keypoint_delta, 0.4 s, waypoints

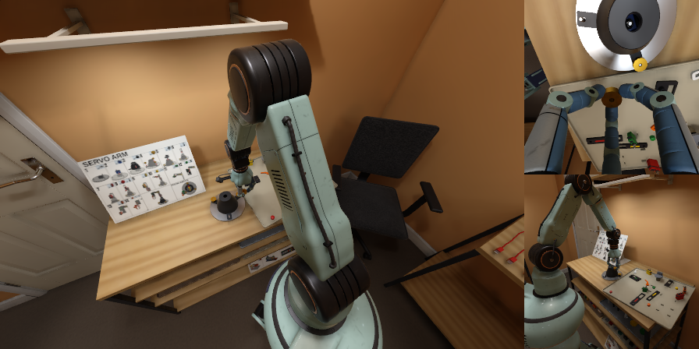R -83 637 472, 1 100 0, 17 -1 98, 21, tips 0 -18 147, 16 10 147, -16 10 147. Base. Head -48 48. Camera 1553, 0 74 67, 100 0 0

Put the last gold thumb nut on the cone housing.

R447499439508499511489500483t500507497i491495496m509494496 B500500500
